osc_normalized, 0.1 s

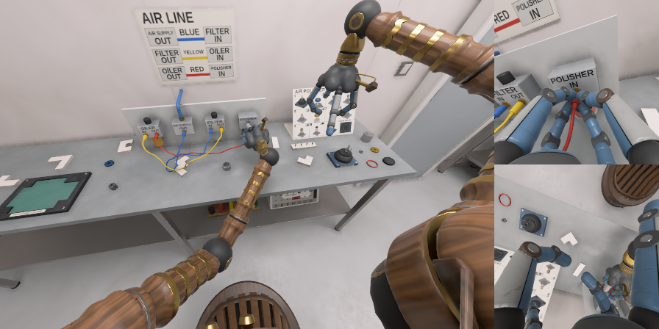R 646 -422 327, 0 -1 -100, 42 91 -1, 33, tips 0 -27 163, 143 0 160, 0 26 163, -143 0 160. L 870 -158 142, 98 12 -14, 18 -86 48, 11, tips 0 12 178, 15 1 179, 0 -18 179, -15 -1 179. Base. Camera 117 -18 666, 68 -11 -73, -17 -99 0

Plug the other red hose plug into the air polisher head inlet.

[0.000, 0.000, 0.000, 0.000, 0.000, 0.000, 0.66, 0.000, 0.000, 0.000, 0.000, 0.000, 0.000, 0.000, 0.000, 0.000, 0.000, 0.000, 0.000, 0.004, 0.000, -0.002, 0.000, 0.000, 0.000, 1.00, 0.000, 0.041, 0.024, 0.046, 0.001, 0.034, 0.001, -0.042, 0.033, -0.043, 0.001, 0.034, -0.003, 0.000, 0.000]
